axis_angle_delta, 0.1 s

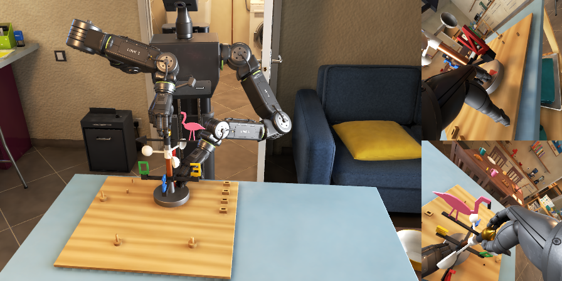R 512 -49 259, -1 0 -100, 97 -23 -1, 27, tips 13 19 104, 20 59 105, 5 59 105, -9 34 56, -18 33 50. L 450 13 37, 15 -7 -99, -60 79 -15, 81, tips 13 10 103, 18 -89 104, 3 -91 105, -11 -90 102, -24 -88 86. Base. Camera 1603 70 797, -88 1 -47, 3 100 -2

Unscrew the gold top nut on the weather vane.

right position: 0.2 -0.2 0.1; rotation: -0.14 -0.14 0.98 2.5; gripper: 2.1; thumb: 0.0 0.3 0.1; index: 0.0 -0.3 0.0; middle: 0.0 -0.3 0.0; ring: 0.0 -0.1 -0.1; little: 0.0 0.0 0.0
left position: 0.0 0.1 -0.5; rotation: 0.55 0.83 0.07 1.4; thumb: 0.0 0.0 0.0; index: 0.0 0.0 0.0; middle: 0.0 0.4 0.2
base: 0.0 0.0 0.0
